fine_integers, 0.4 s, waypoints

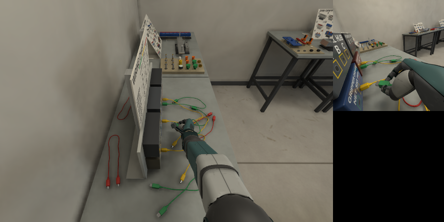R -25 764 71, -57 50 -66, 67 74 -1, 2, tips 15 35 122, 17 59 123, 7 45 63. Base. Head 92 46. Camera -66 254 701, -2 70 -72, 100 3 0
-2512,76436,7074,-8322,-21584,-3672,209,1535,3498,12241,1676,5909,12333,677,4505,6282,0,0,0,16003,7993

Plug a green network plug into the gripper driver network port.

-2323,76438,7074,-8298,-21557,-3641,0,2135,6598,10741,2170,2926,10728,678,4507,6273,6043,3,5,15993,7992
